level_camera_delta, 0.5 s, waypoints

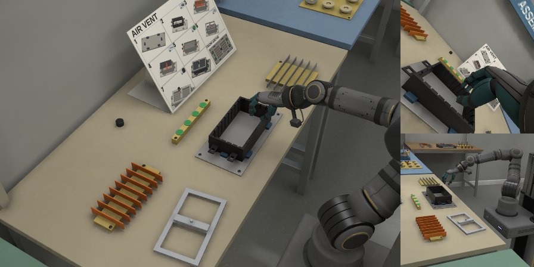R 152 945 1005, -27 94 19, -82 -33 46, 20, tips 13 23 105, 20 55 106, 5 55 106. Base. Camera 1922, -1 71 70, 100 2 0

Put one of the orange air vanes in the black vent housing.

R500497500500500500499t500500500i500500500m500500500 B500500501
